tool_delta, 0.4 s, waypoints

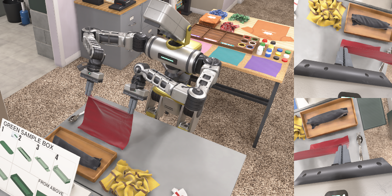R -258 915 1261, -22 91 -36, -86 0 51, 2. L -32 916 1130, -21 91 -37, -86 1 51, 3. Base. Camera 1952, 3 59 80, 100 -5 0

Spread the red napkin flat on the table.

R458500517500492501498 L458500517500492500503 B500500500
